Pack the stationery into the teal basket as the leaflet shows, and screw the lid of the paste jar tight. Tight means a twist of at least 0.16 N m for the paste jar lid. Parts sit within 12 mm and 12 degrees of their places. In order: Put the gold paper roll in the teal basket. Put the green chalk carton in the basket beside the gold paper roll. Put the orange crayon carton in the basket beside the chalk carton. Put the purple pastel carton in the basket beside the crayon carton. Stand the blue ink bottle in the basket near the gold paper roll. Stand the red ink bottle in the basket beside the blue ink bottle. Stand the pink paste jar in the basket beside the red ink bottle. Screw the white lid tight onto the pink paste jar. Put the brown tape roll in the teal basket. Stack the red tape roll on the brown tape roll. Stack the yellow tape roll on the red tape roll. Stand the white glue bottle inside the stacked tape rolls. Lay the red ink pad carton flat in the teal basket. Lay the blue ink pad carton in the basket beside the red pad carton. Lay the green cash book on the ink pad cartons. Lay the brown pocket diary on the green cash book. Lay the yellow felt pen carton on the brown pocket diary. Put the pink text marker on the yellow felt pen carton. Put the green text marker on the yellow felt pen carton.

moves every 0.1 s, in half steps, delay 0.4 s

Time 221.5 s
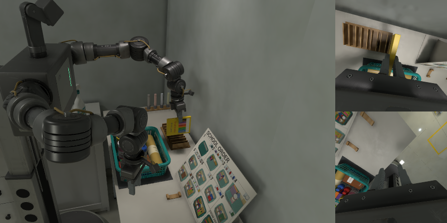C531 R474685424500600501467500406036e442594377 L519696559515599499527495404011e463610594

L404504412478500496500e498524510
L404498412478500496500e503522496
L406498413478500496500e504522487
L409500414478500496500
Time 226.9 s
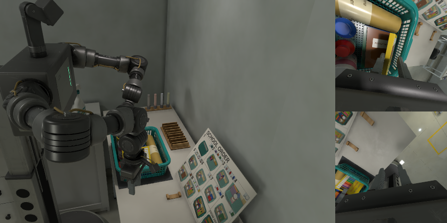C531 R474685424500600500467500406036e442594377 L467715514526588460525454414034e460637600

L493526526
L495526525
L494526523
L494524519
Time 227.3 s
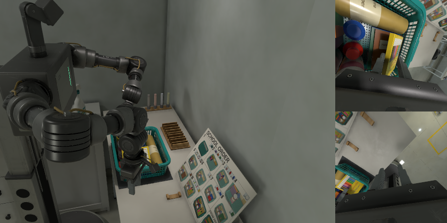C531 R474685425500600500467500406036e442594377 L466718518526588460524454415034e458640605

L496520513
L497514508
L497510504
hold
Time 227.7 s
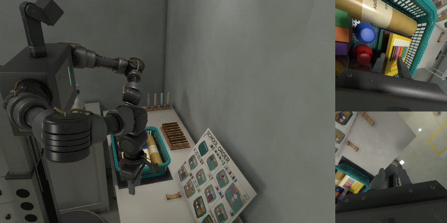C531 R474685425500600500467500406036e442594377 L465723523526588460525454415034e454645611

hold
hold
L499496503
L499492503
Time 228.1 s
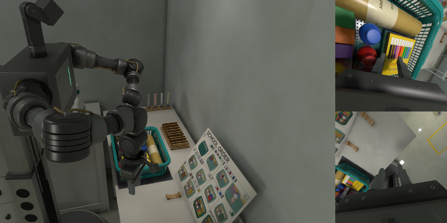C531 R474685425500600500467500406036e442594377 L464727525526588460524454414034e452647613

L497484508
L496474513
L495458521
L495446525e506448517
L495428530501498502500
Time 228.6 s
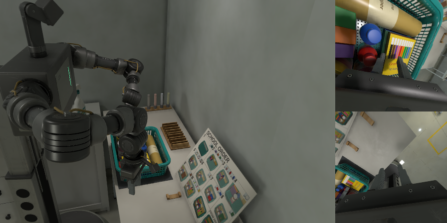C531 R474685425500600500467500406036e442594377 L464726525526588460524454415034e452647613

L496422540503494505500
L495448570504486512500
L497484605506476517500
L497512627506470521500
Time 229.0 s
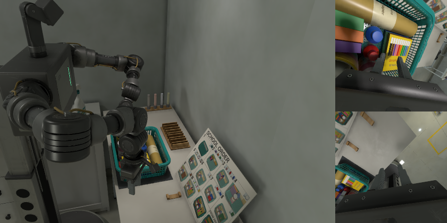C531 R474685425500600500467500406036e442594377 L463719529526588460524454415034e453640617

L497524636506468521500e436488586
L496534634508468521500e434494583
L499538631507468519500e433494572
L500536628509468518500e436496564
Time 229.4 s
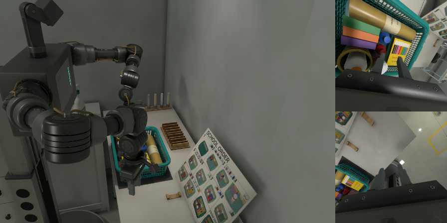C531 R474685424500600501467501406036e442594377 L462708542523591465535458416034e450629627

L503532629511466517500
L502530627511468517500
L503532629510466515500
L500532628512466514500
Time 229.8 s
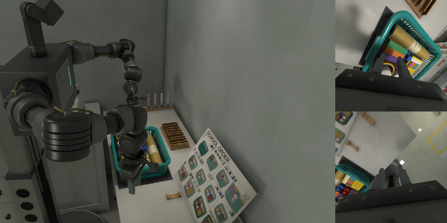C531 R474685425500600500467500406036e442594377 L462714569517595474559469425034e437627644

L498532629512466514500e462496526
L496530625513466512500e468494521
L496530625513466512500
L495528619512470510500
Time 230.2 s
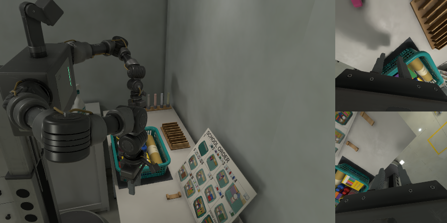C531 R474685425500600500467501406036e442594377 L462721595511598483578481440034e425627654

L497526609512472510500
L501516582510478506500
L504508552506486504500
L503502523
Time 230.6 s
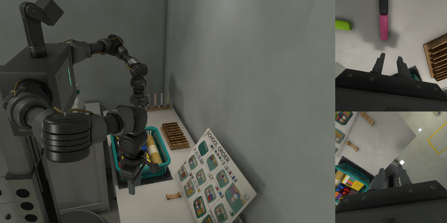C531 R474685425500600500467501406036e442594377 L462727621504600493591493459034e417626659

L501500506503498501500
L500500500
hold
hold
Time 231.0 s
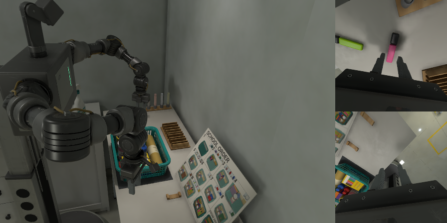C531 R474685425500600500467500406036e442594377 L461731639500600499597500474034e415627660

L502506499500500500508
L502514499
L502524499500502500500
L504532500
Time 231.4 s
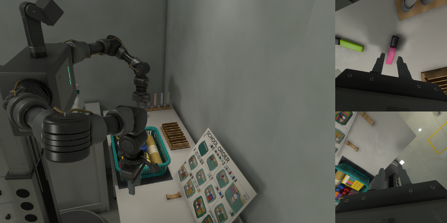C531 R474685425500600500467500406036e442594377 L462731640499600500597501475034e415628660

L503538501
L501538502
L501534502
L501528502
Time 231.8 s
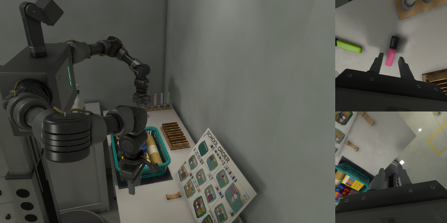C531 R474685425500600500467500406036e442594377 L462735640499600500597501474042e416629659

L500520500
L498510501
hold
L500500500
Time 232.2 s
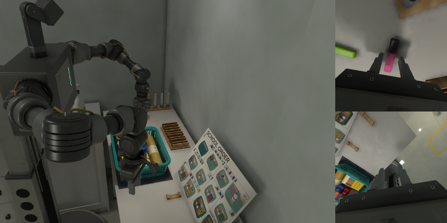C531 R474685425500600500467500406036e442594377 L462742640499600500597501474042e418633657

hold
hold
L500500500
L500500500499500498470
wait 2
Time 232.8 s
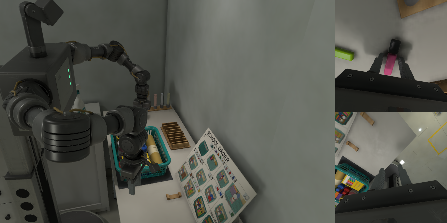C531 R474685425500600500467500406036e442594377 L462744640499600500597501474042e419635656

hold
hold
hold
hold
hold
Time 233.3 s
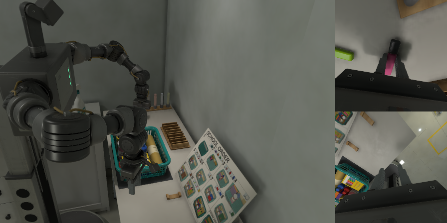C531 R474685425500600500467500406036e442594377 L462744640500600500597500474023e418635657

L500494500
L500484500e505484502
L500460500e496470509
L497434499
L496410497500502500500
L495398491501504502500
L498398465501510502500
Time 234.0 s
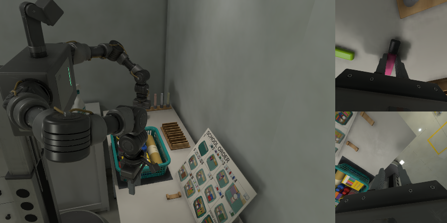C531 R474685425500600500467500406036e442594377 L462743640500600500597500474023e418634657

L501410432501516502500
L506438396501524502500
Re500498500 L508462375499528503500e566482462
L504478370498530501500e577486452
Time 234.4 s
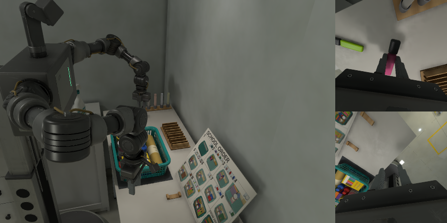C531 R474685425500600500467500406036e442594377 L462727640501600500596499473023e414625660

L500480377500532500500e576488446
Re500500500 L494482377500532500500e579478435
L493484376498532501500e581476425
L496484372498532501500e581484416
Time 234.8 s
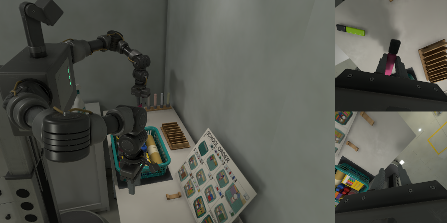C531 R474685425500600500467500406036e442594377 L463713621500600500591500459023e421619657

L499484370498532501500e580484406
L501484369500530500500e580470392
L500482372500530500500e572468385
L500480372500532500500e562478383
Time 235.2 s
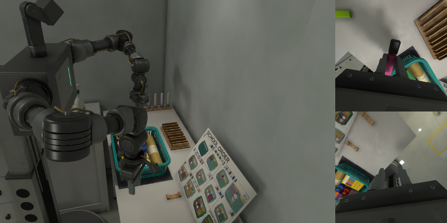C531 R474685425500600500467500406036e442594377 L462709596500600501580500440023e437615644

L502478376500532500500e550486387
L504476379500532500500e541484387
L507474377498532501500e532480387
L509480377498530501500
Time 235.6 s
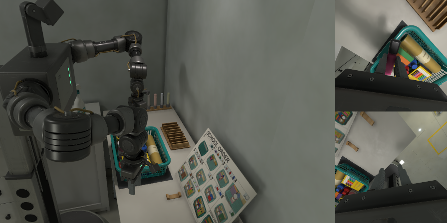C531 R474685425500600500467500406036e442594377 L462706569500600500564500424023e453610623

L506496380500528500500
L501532396500524500500
L497568423499518498500
L496590457499512498500
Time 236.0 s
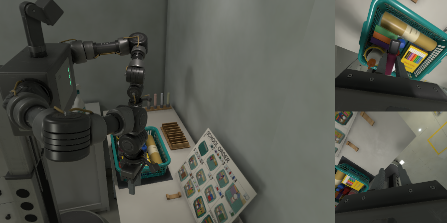C531 R474685425500600500467500406036e442594377 L463701544500600500545500411023e462606599

L496590484
L497570499
L499546503
L501522502
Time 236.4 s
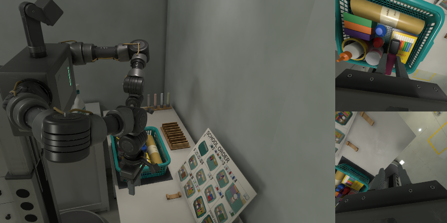C531 R474685424500600501467501406036e442594377 L464706523500600501530501404023e465612578

hold
hold
hold
hold
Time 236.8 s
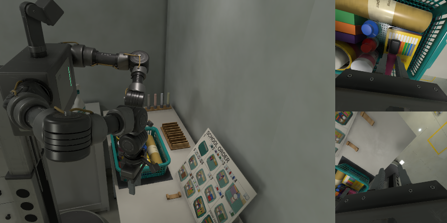C531 R474685425500600500467500406036e442594377 L463720521500600501527501404023e465623573

hold
L498506501
L499512498
L499520498
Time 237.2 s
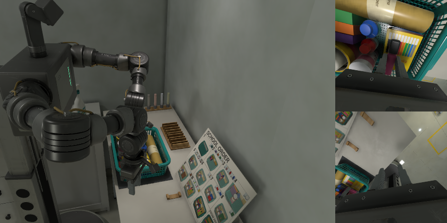C531 R474685424500600500467500406036e442594377 L463722521500600501527500404023e465624573

L501524497498500501500e499510494
L500526500e498514496
L499520503
L497514504
